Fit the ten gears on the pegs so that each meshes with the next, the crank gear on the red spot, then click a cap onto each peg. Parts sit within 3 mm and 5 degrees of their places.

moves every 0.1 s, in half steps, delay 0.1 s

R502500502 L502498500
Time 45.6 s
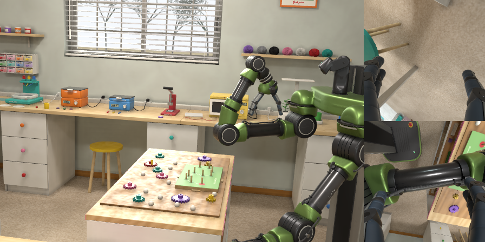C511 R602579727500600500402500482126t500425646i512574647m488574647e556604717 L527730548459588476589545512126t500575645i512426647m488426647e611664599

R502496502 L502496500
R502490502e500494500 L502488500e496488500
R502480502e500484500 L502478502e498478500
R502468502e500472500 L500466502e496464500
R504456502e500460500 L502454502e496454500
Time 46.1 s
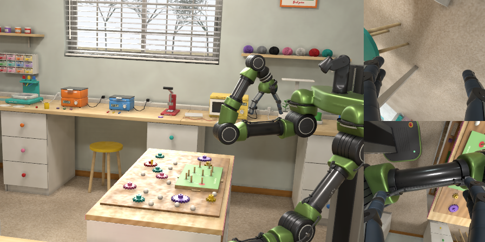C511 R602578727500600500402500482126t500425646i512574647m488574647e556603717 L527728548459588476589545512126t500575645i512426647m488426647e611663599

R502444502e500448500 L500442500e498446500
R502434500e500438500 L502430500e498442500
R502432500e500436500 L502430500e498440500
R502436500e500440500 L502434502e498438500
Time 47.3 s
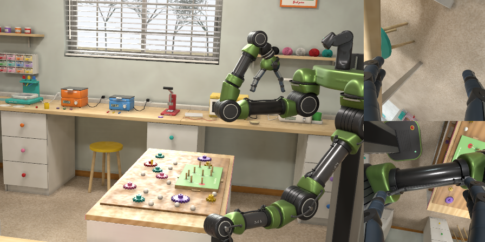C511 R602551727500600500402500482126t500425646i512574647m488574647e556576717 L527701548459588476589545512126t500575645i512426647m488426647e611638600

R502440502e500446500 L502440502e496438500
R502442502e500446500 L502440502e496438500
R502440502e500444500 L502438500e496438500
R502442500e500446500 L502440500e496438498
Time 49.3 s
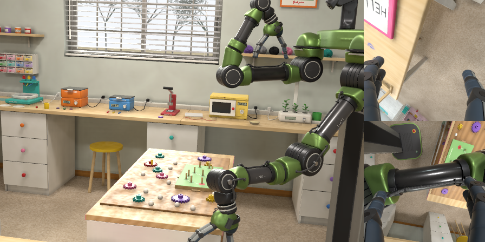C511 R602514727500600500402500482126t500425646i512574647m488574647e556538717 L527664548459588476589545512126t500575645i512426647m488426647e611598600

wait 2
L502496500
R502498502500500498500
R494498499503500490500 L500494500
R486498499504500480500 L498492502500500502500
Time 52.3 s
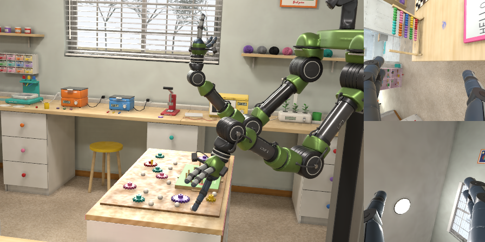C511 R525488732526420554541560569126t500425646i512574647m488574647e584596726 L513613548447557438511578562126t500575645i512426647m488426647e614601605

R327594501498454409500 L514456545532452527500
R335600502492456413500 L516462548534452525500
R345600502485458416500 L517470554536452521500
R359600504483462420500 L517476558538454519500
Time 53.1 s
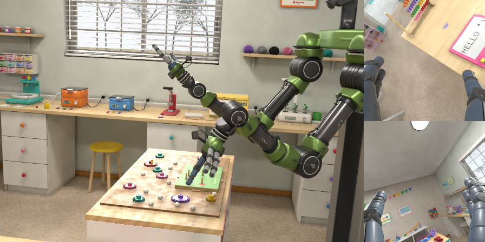C511 R479516732442439554546531584126t500425646i512574647m488574647e591603728 L517605562463569438463551578126t500575645i512426647m488426647e614603609

R431618504470480431500 L514504564538464505500
R440638503464482427500 L516510572542462502500
R450650500461482422500 L515514576544462500500
R466658495457484422500 L515516578544464498500
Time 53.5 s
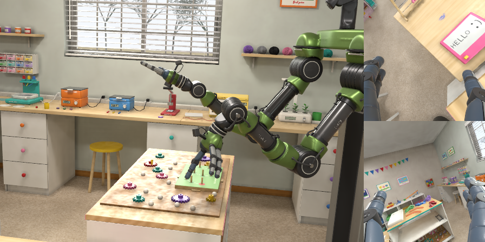C511 R467534732421470553546527584126t500425646i512574647m488574647e591603729 L519605571471579446448534578126t500575645i512426647m488426647e613603611

R483660488455486422500 L515516578545464496500
R502658480453486424500 L515516578543466494500
R519656472451488423500 L515514578541468494500
R533648463450488425500 L513510575539470491500
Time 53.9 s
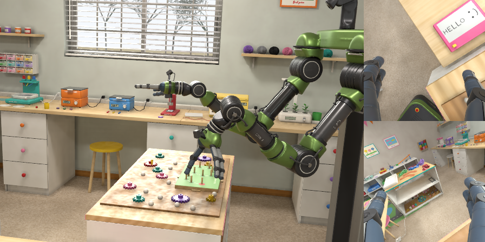C511 R463562730414521547551526582126t500425646i512574647m488574647e591603729 L522609584483591463432516572126t500575645i512426647m488426647e613603613

R548640456452490426500 L514508573537472491500
R561630451454490428500 L512506569535474491500
R571618448458490428500 L512504565533474491500
R581604447460490430500 L511502559531476493500
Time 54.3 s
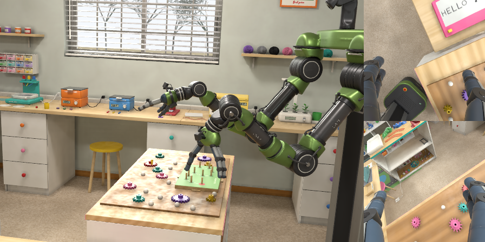C511 R470585723428562532557526578126t500425646i512574647m488574647e591603730 L524610596491597479422506563126t500575645i512426647m488426647e612603615

R587592447464490433500 L511500555527480492500
R593578450466492435500 L510498549523484494500
R595566452471492437500 L508498543521486494500
R596554458475494440500 L507498535517488493500
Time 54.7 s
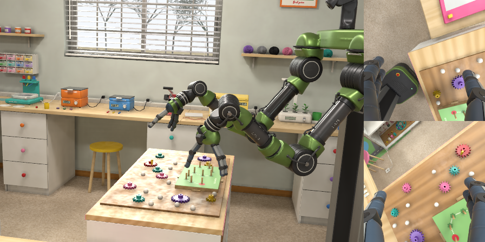C511 R483600715453587514561520577126t500425646i512574647m488574647e591603730 L525611604497600492416501555126t500575645i512426647m488426647e612603616

R594544464479494444500 L506498527512490495500
R589534472482496448500 L504498518508494497500
R582528479486496453500 L505498510506496499500
R573520486492498459500 L503498506
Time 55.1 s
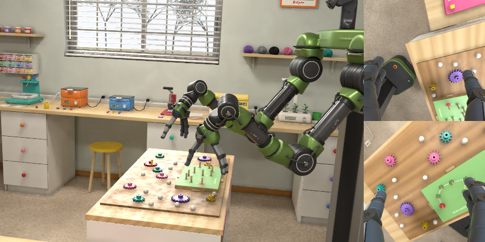C511 R497608709480598503563510577126t500425646i512574647m488574647e591603730 L526611609500600499414500550126t500575645i512426647m488426647e612603616

R565516492495500463500
R547510496
R528504498499500484500
hold
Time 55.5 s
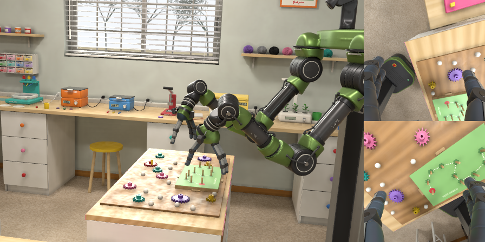C511 R506610707497600500564502577126t500425646i512574647m488574647e591603731 L526611609500600500413500550126t500575645i512426647m488426647e612603616

hold
hold
hold
hold
hold
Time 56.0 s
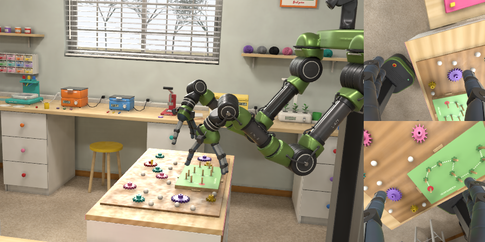C511 R508611707500600500564500577126t500425646i512574647m488574647e591603730 L526611609500600500413500550126t500575645i512426647m488426647e612603616

L504498500
hold
hold
L504498500
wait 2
B503500496
L502498500 B511499486
B522497471
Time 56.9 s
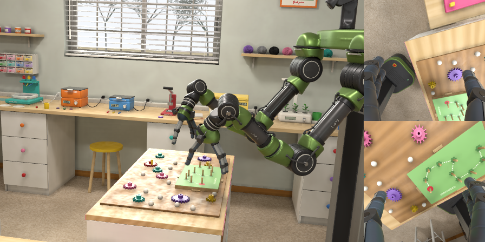C511 R508610708500600500564500577126t500425646i512574647m488574647e590603731 L525610610500600500414499550126t500575645i512426647m488426647e611603617

B533494456
R494504503 B542493444
B547492437
B549491435
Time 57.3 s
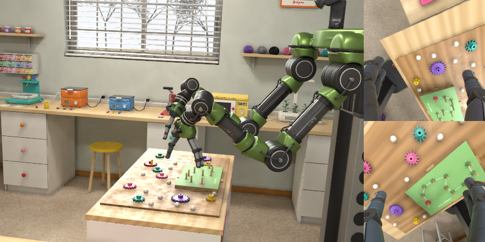C511 R497611730500600500574500568126t500425646i512574647m488574647e583602740 L502611630500600500421500561126t500575645i512426647m488426647e591603624

B547491437
B542493443
B533495454
B523496468
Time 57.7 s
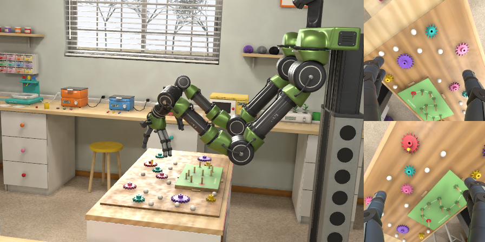C511 R488611761500600500584500554126t500425646i512574647m488574647e575603756 L476611662500600500433500574126t500575645i512426647m488426647e562603641

B511498484
hold
hold
hold
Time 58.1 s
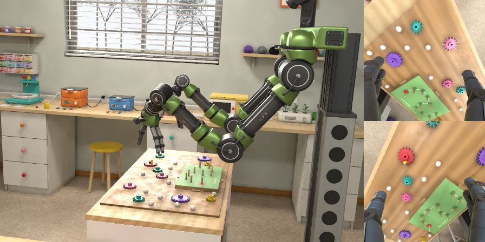C511 R488610769500600500586500550126t500425646i512574647m488574647e574603762 L471610671500600500436500577126t500575645i512426647m488426647e554603648

hold
hold
hold
hold
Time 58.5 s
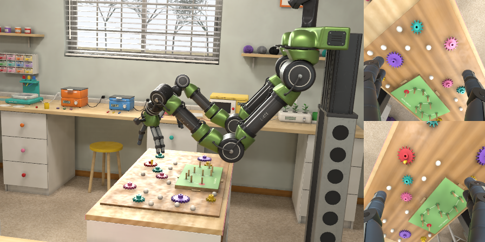C511 R488611769500600500586500550126t500425646i512574647m488574647e573603762 L471611670500600500436500577126t500575645i512426647m488426647e554603647

hold
hold
hold
hold
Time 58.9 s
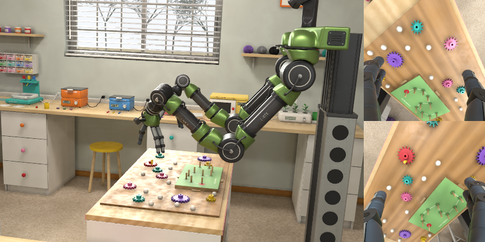C511 R488610769500600500586500550126t500425646i512574647m488574647e573603762 L471611670500600500436500577126t500575645i512426647m488426647e554603648

hold
hold
R496504500500494500500t500502500i500498500m500498500 L499504492t500497500i500503500m500503500
R488510501500486500500t500511500i500489500m500489500 L494510481t500489500i500511500m500511500
R470522503500476500500t500512500i500488500m500488500 L483524460t500488500i500512500m500512500
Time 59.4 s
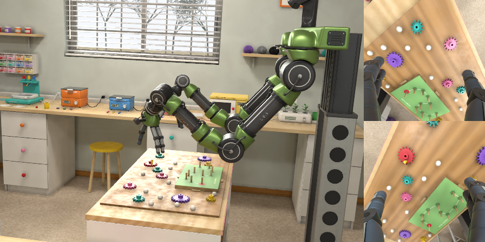C511 R488611769500600500586500551126t500426646i512573647m488573647e573603762 L471611670500600500436500577126t500574646i512427647m488427647e554603647

R453532506500466502500t500511499i500489499m500489499 L473536443500498500500t500489500i500511500m500511500
R437546508500458502500t500510499i500490499m500490499 L466552429t500489500i500511500m500511500
R425558511500452502500t500511500i500489500m500489500 L464562425t500489500i500511500m500511500
R425566511500452500500t500512500i500488500m500488500 L470570433t500489500i500511500m500511500
